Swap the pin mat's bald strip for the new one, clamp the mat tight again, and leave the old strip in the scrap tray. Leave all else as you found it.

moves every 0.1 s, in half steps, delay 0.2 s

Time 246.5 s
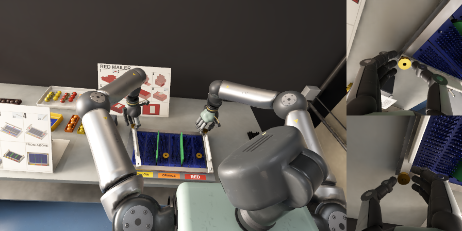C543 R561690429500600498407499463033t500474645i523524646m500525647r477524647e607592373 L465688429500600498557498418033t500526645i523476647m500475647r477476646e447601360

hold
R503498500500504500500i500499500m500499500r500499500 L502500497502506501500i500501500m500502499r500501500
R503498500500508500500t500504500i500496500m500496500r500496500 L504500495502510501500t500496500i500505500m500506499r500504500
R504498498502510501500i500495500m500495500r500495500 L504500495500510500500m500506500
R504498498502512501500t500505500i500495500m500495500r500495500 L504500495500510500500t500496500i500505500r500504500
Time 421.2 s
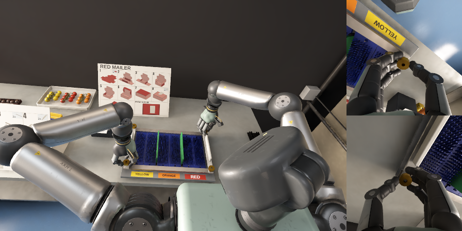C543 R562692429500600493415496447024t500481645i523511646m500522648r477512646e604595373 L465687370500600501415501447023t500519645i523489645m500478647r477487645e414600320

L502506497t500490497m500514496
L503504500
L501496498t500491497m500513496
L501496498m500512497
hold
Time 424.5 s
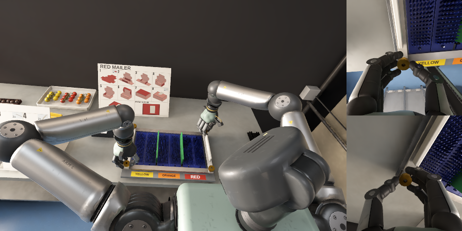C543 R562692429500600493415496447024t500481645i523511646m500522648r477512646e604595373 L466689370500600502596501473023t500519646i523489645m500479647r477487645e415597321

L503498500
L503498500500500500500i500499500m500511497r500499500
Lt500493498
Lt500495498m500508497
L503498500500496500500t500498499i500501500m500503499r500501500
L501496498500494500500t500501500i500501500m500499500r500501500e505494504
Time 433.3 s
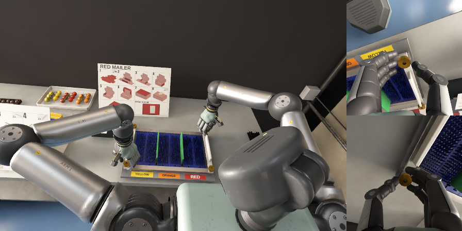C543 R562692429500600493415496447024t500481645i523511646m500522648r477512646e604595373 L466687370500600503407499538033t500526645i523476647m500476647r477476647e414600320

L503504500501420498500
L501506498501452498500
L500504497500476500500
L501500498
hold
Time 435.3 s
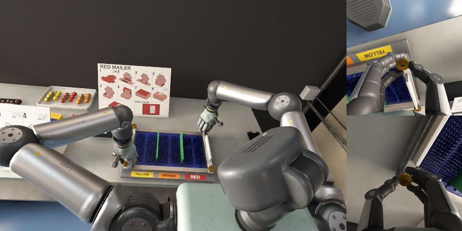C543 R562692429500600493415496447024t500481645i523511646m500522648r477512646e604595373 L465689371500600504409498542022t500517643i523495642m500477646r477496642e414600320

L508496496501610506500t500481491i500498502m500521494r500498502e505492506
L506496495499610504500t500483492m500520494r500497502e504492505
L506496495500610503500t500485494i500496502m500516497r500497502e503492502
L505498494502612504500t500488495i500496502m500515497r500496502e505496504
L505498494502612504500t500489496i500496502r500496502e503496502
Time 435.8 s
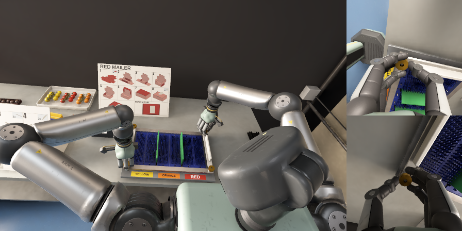C543 R562692429500600493415496447024t500481645i523511646m500522648r477512646e604594373 L466689371500600504491496600023t500516643i523498642m500476646r477499642e414599320

L502498494501612506500t500491496i500496501m500513496r500496501e503496502
L502498494501610506500t500492497m500512497r500497501
L502498494502610504500t500493497i500497501m500511497r500497501e500498497
L501498496500610503500m500513497
L501498496499610504500t500491496i500499500r500499500
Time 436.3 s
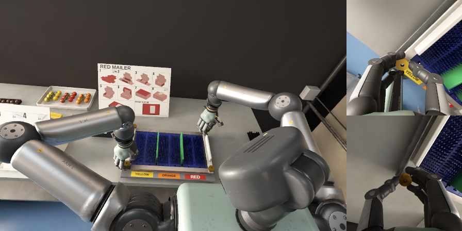C543 R562692429500600493415496447024t500481645i523511646m500522648r477512646e604595373 L467689371500600504582498557023t500517644i523493644m500476647r477494644e415598320

L500498497501612506500t500489496i500501500r500501500e502496501
L500498497502604504500t500488495i500502499m500514496r500502499
L501498498500562503500t500487495
L500498500500520500500
L502498501500504500500t500488496
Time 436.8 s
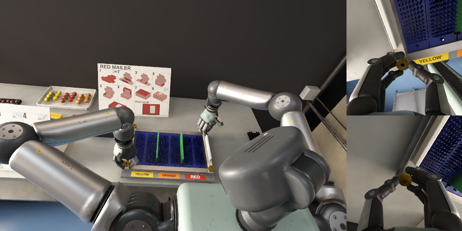C543 R562692429500600493415496447024t500481645i523511646m500522648r477512646e604595373 L467689370500600505591502458023t500518644i523492644m500477647r477493644e414597319

hold
Lt500491497m500511497
L500496500500496500500t500497499m500504499
L499496502500494500500t500501500m500499500
L499494502501490498500i500499500r500499500
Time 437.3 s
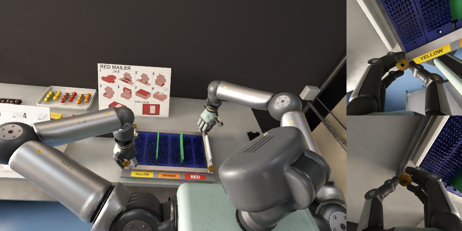C543 R562692429500600493415496447024t500481645i523511646m500522648r477512646e604595373 L467689370500600505586503449023t500517644i523493644m500477647r477494644e414597320

L499492502501484498500t500500499i500498500m500499500r500498500
L499492502500464500500t500500499m500498500
L500492500501442498500t500501499i500496500m500496500r500496500e504490501
L501494498502418497500t500504499i500490501m500495499r500490501
L501496498501398496500t500505499i500487502m500497499r500487502
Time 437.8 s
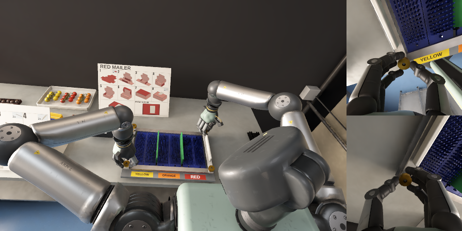C543 R562692429500600493415496447024t500481645i523511646m500522648r477512646e604595373 L466688370500600505591502459028t500521645i523492644m500476647r477493643e414598319

L501498498499390494500t500506500i500489502m500500499r500488502
L502498497500390497500t500503501i500493502m500502500r500492502e502500507
L504498498500390497500t500500501i500496501m500503500
L504498498501390496500m500503500r500497501e502500504
L502498497501392496500
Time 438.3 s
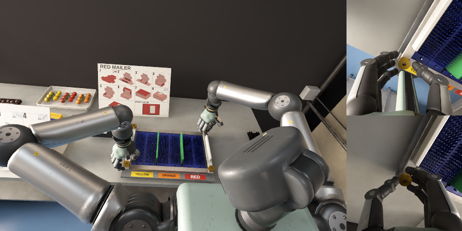C543 R562692429500600493415496447024t500481645i523511646m500522648r477512646e604595373 L466688370500600505585497552037t500527644i523478646m500472646r477479646e414598319

L502498497501390496500
Rm500492498 L502498497501390496500e502500504
L501498498501390496500
L503498500501390496500
L503498500501390496500e502500507
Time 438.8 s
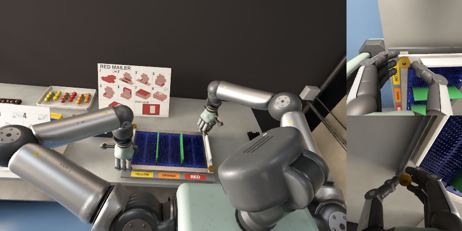C543 R562692429500600493415496447024t500481645i523511646m500522648r477512646e604595373 L466688370500600505507495600034t500526645i523476646m500475646r477476646e414599319

L501498498501392496500
L501498498501388496500
L502498497499390494500e505502506
L503498500501392496500
L503498500501392496500
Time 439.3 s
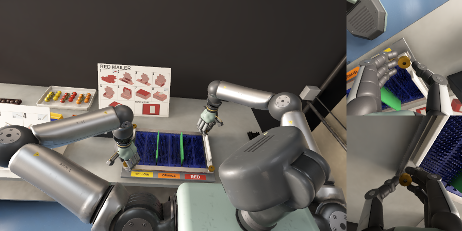C543 R562692429500600493415496447024t500481645i523511646m500522648r477512646e604594373 L466688370500600505417497555033t500526645i523476646m500475646r477476646e413600319

L501500498501396496500e502500504
L501504498500422497500
L502508497500450497500
L502504497500476500500
L501500498500494500500
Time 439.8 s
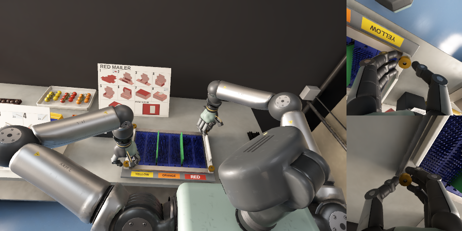C543 R562692429500600493415496447024t500481645i523511646m500522648r477512646e604594373 L466688371500600505410502456033t500526645i523476646m500475646r477476646e413600320

hold
L502498497
hold
hold
L501498498502504501500t500497500i500503500m500503500r500503500
L500498497502508501500t500495500i500504500m500504500r500505500
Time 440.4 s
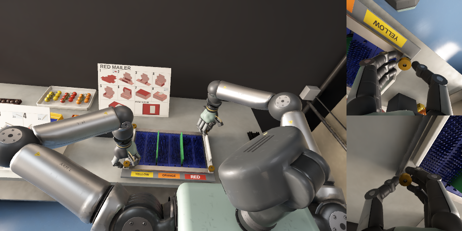C543 R562692429500600493415496447024t500481645i523511646m500522648r477512646e604594373 L466689370500600505416503447033t500526645i523476646m500475646r477476646e413601320

L500498497500508500500m500504500
L500498497500510500500t500495500i500504500m500504500r500505500
L500498497500516500500t500495500i500504500m500501500r500505500
L500498497499524502500t500499500i500501500r500501500
L501498498500542503500t500487495i500505498m500508498r500506498
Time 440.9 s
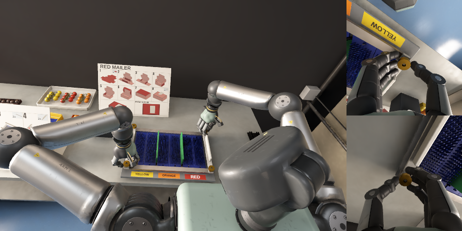C543 R562692429500600493415496447024t500481645i523511646m500522648r477512646e604594373 L465689370500600505412503452026t500522645i523480646m500478646r477481647e413602319

L501498498500566503500t500474487i500512495m500517494r500512495e505494504
L501498498500588503500t500467481i500516493m500521492r500517493
L504496501501602506500t500471483i500512495m500522492r500512495
L507496500501608506500t500473485i500507498m500525491r500507497e507490508
L508496499501610506500t500477488i500501501m500525492r500501500
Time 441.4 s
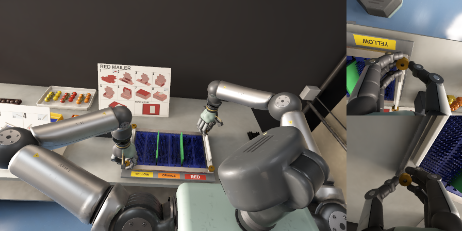C543 R562692429500600493415496447024t500481645i523511646m500522648r477512646e604595373 L465689371500600505400500502022t500516643i523492642m500477647r477493642e413601319

L510496497501612506500t500479490i500499502m500524492r500499501
L508496496500614507500t500481491i500497502m500522493r500497502e506490509
L506496495500610507500t500483493i500497502m500521494r500496503e507486508
L506496495501610506500t500485494i500496502m500517496r500496502e503490502
L505498494501610506500t500487495i500496502m500516496r500496502e503494502
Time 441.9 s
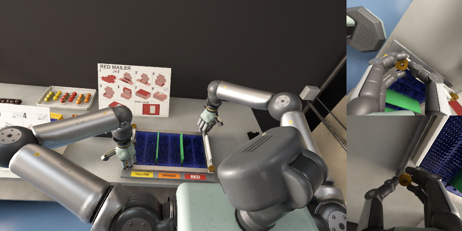C543 R562692429500600493415496447024t500480645i523511646m500522648r477512646e604594373 L465689371501600505442496582022t500515643i523497641m500476647r477498641e413600319

L504498495501610506500t500489495i500496501m500514496r500496501e504496505
Ri500501500m500493498 L504498495501612506500t500491496i500496501m500513497r500496501
Rr500501500 L502498494501612506500t500492497i500496501m500512497r500496501
L502498494501612506500t500493497m500515496e501492498
Rm500492498 L501498496501612506500t500490496i500499500m500515496r500499500
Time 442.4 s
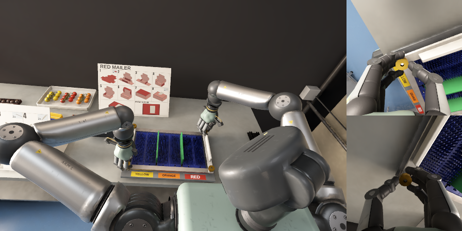C543 R562692429500600493415496447024t500481645i523512646m500522648r477512646e604594373 L467689371500600505552495585023t500516644i523491644m500476647r477492644e414599320

Rt500505498i500499500m500491498r500499500 L501498496501612506500t500488495i500501500m500516496r500501500
Rt500506498 L500498497501612506500t500486494i500502499m500516495r500502499
L500498497501608506500e502496501
L501498498501602506500t500485494i500502499m500517495r500502499
Rt500505498 L500498500502562504500
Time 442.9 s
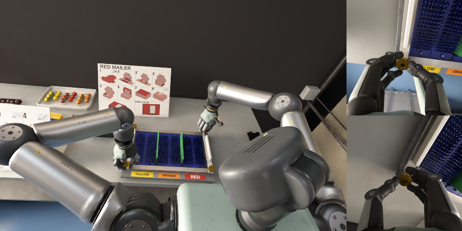C543 R562692429500600493415496447024t500481645i523512646m500522648r477512646e604595373 L467689370500600505600500496023t500517644i523490644m500477647r477491644e414598319

Rm500492498 L500498500502522501500i500501500r500501500
Rt500504499i500501500r500501500
Lt500487495
Lt500490496m500513496
L500496503500496500500t500497499m500504499
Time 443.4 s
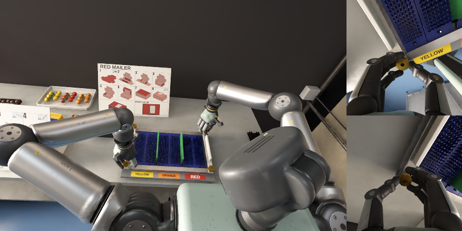C543 R562692429500600493415496447024t500481645i523512646m500522648r477512646e604595373 L466689369500600506586503449022t500517644i523491644m500477647r477492643e414598319

Rt500505498i500499500m500491498 L500496503500494500500t500501500m500499500
Rr500499500 L500494503501490498500i500499500r500499500
Rt500506498 L499492502501482498500i500498500m500499500r500498500
Rm500492498 L499492502501464498500t500500499m500499500e503492500
L500492500501442498500t500501499i500496500m500496500r500496500
Rt500505499 L500492500501416496500t500504499i500490501m500495499r500490501
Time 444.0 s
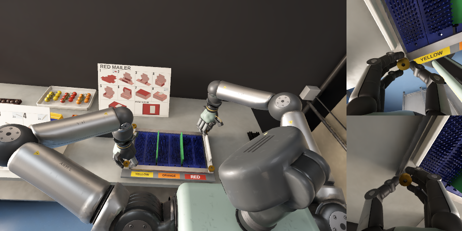C543 R562692429500600493415496447024t500481645i523511646m500522648r477512646e604595373 L466689370500600506589502454026t500520645i523491644m500476647r477492643e414598319

Rt500504499r500501500 L501496498501398496500t500505499i500489502m500497499r500488502
Ri500501500 L500498497499392494500t500505500i500490503m500500499r500489503e502498504
Rt500503499 L502498497499390494500t500502500m500502500r500493502
Rm500493498 L504498498501388496500i500496501m500503500
Ri500501500 L504498498501388496500e501504506
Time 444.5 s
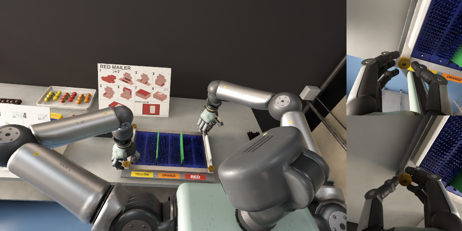C543 R562692429500600493415496447024t500481645i523511646m500522648r477512646e604594373 L466688370500600506597499523035t500525644i523481645m500472647r477482645e414598318

Rt500504499 L502498497502392494500t500500501m500502500r500498501
Rm500492498 L501498498502392494500e502500501
Rt500505499i500499500m500491498r500499500 L501498498499392494500
Rt500506498 L504498498499388494500
Rm500492498 L504498498499390494500e501502506
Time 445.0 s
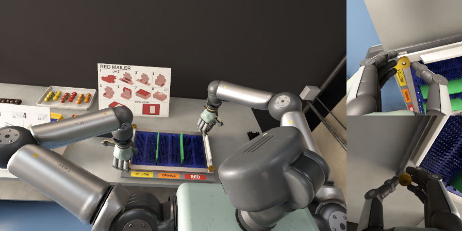C543 R562692429500600493415496447024t500480645i523512646m500522648r477513646e604595373 L466688370500600507518494598033t500526645i523476646m500475646r477476647e413599318

Rt500504499 L501498498501390496500
Rt500503499i500501500m500493498r500501500 L501498498501388496500e502498504
Rt500502499 L501498498502392494500
Rr500502500 L503498500502392494500
L501498498499390494500e500496503
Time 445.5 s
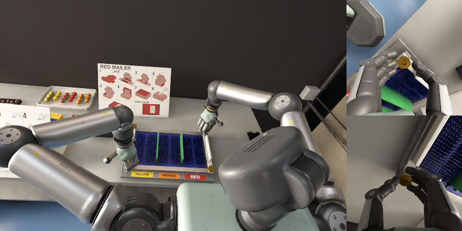C543 R562692429500600493415496447024t500481645i523512646m500522648r477512646e604595373 L466688370500600506430496571033t500526645i523476646m500476646r477476647e413600319

Rt500505499m500492498r500499500 L501498498499392494500
Rt500508497i500498499m500491497 L503500500501396496500
Rt500509497i500497499m500490497r500497499 L502504497501420496500
L501506498501452496500
Rt500507498i500499500 L501504498501478498500
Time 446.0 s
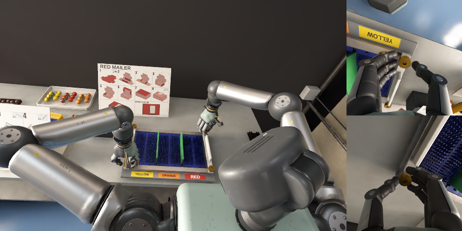C543 R562692429500600493415496447024t500481645i523512646m500522648r477512646e604595373 L466688371500600506406502467033t500526645i523476646m500476646r477476647e413600319

Rm500490497
Rt500506498m500491497r500501500
Ri500501500 L502498497500500500500
Rt500505498
Rm500491498 Lt500498500i500501500m500501500r500503500
Rt500506498m500490497 L501498498500504500500t500494500i500505500m500505500r500506500
Rt500508497i500499500m500489497r500499500 L501498498500508500500
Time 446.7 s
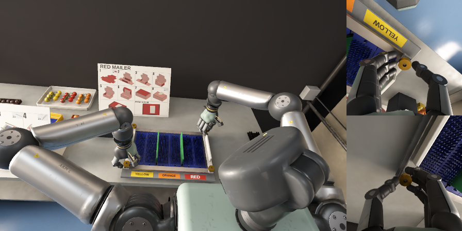C543 R562692429500600493415496447024t500481645i523511645m500522648r477511645e604595373 L466689370500600506416503446033t500526645i523476646m500476646r477476647e413602319

Rt500509497i500498500m500488497r500498500 L500498497500510500500t500494500i500505500m500505500r500506500
L500498497500510503500t500500499i500505500m500500501e502494504
L500498497500514503500t500492497i500503499m500504498r500504498
Rt500508497m500490497 L500498497500524503500t500479491i500509497m500513496r500510496
Rt500506498i500501500r500501500 L500498497499544502500t500468483i500515494m500520492r500516493
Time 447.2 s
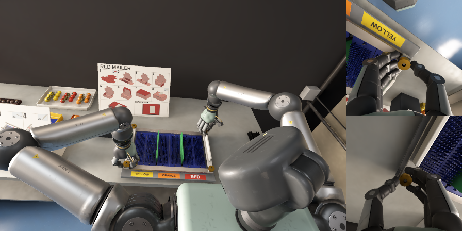C543 R562692429500600493415496447023t500481645i523510645m500522648r477510645e604595373 L465689370500600506412503452026t500522645i523482646m500478647r477483647e413602319

Rt500504499m500491498r500502501 L501498498500564503500t500468482i500515494m500523492r500515494e503496502
Ri500502501m500492498 L504498501502586504500t500471484m500525491
Rt500504499 L507496500501604506500t500476488i500503499r500503499e507492508
Ri500502500r500501500 L507496500500612507500t500480491i500498502m500521494r500498502
Rt500503499i500502500m500493498r500502500 L508496499500612507500t500483493i500495503m500520495r500496503
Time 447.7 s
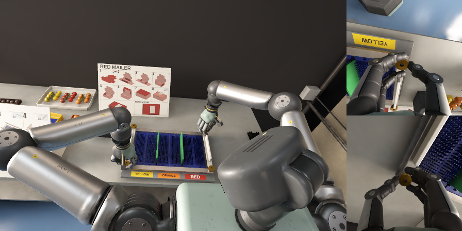C543 R562692429500600493415496447024t500481645i523510646m500522648r477511646e604594373 L464690370500600507400500500022t500515643i523498640m500476647r477499640e412602318

L507496498500612507500t500485494i500495503m500518495r500495503e507490508
L507498498501610508500t500487495i500495502m500516496r500495502
Rt500506498i500499500m500491498r500499500 L507498498501612508500t500490496i500495501m500514496r500495501
Rt500507497i500498499m500490497r500498499 L505498496501612508500t500492497i500496501m500513497r500495502e505490506
Rt500508497 L505498496500610507500t500493498i500497501m500512497r500496502
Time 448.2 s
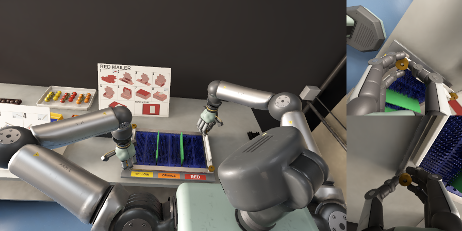C543 R562692429500600493415496447024t500480645i523512646m500522648r477513646e604595373 L465689371501600506442495581023t500516644i523494643m500476647r477496643e413600319

L504498495500608507500i500497501m500515496r500497501
Ri500499500m500489497r500499500 L502498497502610507500e503494500
Rt500509497i500498500m500488497r500498500 L502498497502610507500t500491497i500499501m500515496r500501500
L502498497501610506500
L502500497501610506500
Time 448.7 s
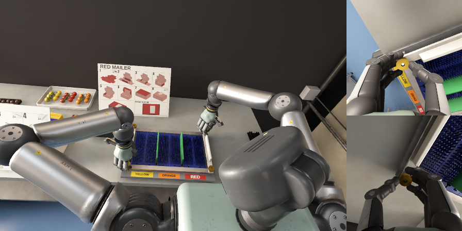C543 R562692429500600493415496447023t500481645i523511645m500522648r477511645e604595373 L466689371500600506553495585023t500518645i523489644m500477647r477490645e414598319

Rt500508498m500489497 L502498497501610506500t500492497m500511497r500499500e503492500
Rt500506498i500501500m500490497r500501500 L502498497501610508500t500494498i500499500
Rt500505498i500502500m500491497r500502500 L501498498501612508500t500495498i500498500
Rt500503499i500503501m500492498r500503501 L501498498501602506500m500510498r500498501
L501498498500564503500m500512497
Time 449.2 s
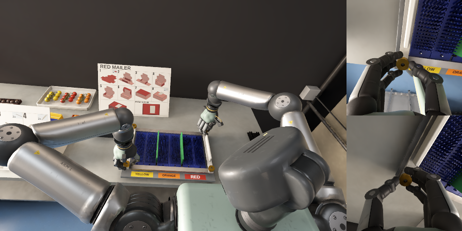C543 R562692429500600493415496447023t500481645i523509645m500522648r477510645e604595373 L467690370500600507600500496023t500518645i523488645m500477647r477490645e414598319

Rt500505498i500501500m500491497r500501500 Lt500493497i500501500m500513496r500501500
Rt500507498i500499500m500490497r500499500 Lt500491497m500514496
hold
Rt500508497 Lt500493498m500510497
Lt500498499m500504499r500499500
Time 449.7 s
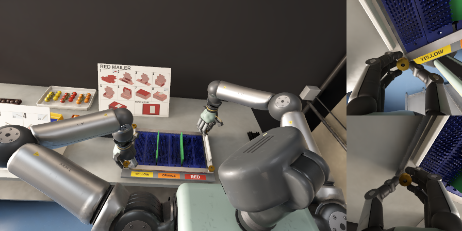C543 R562692429500600493415496447023t500481645i523511646m500522648r477511646e604595373 L466690370500600507587503450023t500518645i523488645m500478647r477490645e414599318

Rt500507498 L500496500500496500500t500501500i500499500m500499500
Rt500506499m500491498 L500496500500492500500i500498500r500498500e503490502
Rt500505499i500501500r500501500 L500494500500484500500t500501500m500499500r500498500
L500492500501464498500i500497500m500499500r500498500
Rt500503499m500492498 L498492499500442497500t500502499i500496500m500497499r500496500
Ri500501500r500501500 L498494499501418496500t500505500i500492501m500495500r500491501
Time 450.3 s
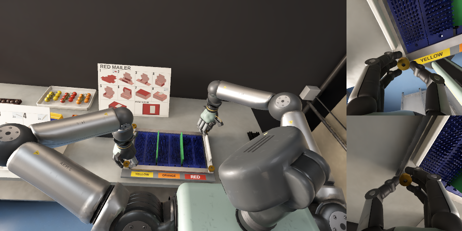C543 R562692429500600493415496447024t500481645i523511646m500522648r477511646e604594373 L466689370500600507591503459027t500521645i523486645m500477647r477488645e414597318

Rt500502499i500502500r500501500 L501496498502402494500t500505499i500492501m500497499r500490501e502500501
Rm500493498 L502498497500392493500m500499500r500491501
L502498497500390493500t500501500i500496501m500502500
Rt500506498i500499500m500491497r500499500 L502500497500388493500m500503500e502500504
Rt500508497i500497499m500490497r500498499 L502498497500390493500
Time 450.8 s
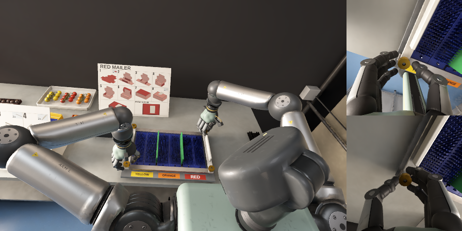C543 R562692429500600493415496447024t500480645i523513646m500522648r477513646e604595373 L466688370500600507590497543036t500527645i523478646m500473647r477478646e413598318

Rt500510497m500489497r500497499 L504496498500390493500
Rt500509497 L504498498500392493500e504502508
L501498498500390493500
Rt500508497m500490497 L501498498500392493500e504498505
Rt500507498r500501500 L501498498500390493500
